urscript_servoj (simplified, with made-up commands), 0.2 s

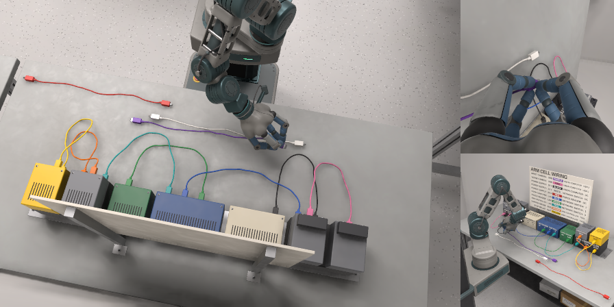R joints -59 90 26 135 -49 25 -43, 449 233 76, 18 70 -69, 81 30 51, 8, tips 0 -19 155, 9 0 151, 0 8 151, -20 0 157. Torso joints 582. Base. Camera 927 152 1248, -33 -5 -94, -17 98 1
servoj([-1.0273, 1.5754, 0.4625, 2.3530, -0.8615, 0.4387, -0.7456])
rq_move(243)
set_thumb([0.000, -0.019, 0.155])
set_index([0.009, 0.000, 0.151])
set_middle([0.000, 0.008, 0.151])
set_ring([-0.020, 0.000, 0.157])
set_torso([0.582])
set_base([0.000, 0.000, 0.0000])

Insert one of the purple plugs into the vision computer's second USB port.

servoj([-1.1217, 1.6016, 0.3685, 2.3925, -0.8515, 0.3076, -0.5605])
rq_move(255)
set_thumb([0.000, 0.003, 0.142])
set_index([-0.014, 0.000, 0.133])
set_middle([0.000, -0.014, 0.133])
set_ring([0.017, 0.000, 0.130])
set_torso([0.579])
set_base([0.000, 0.000, -0.0003])
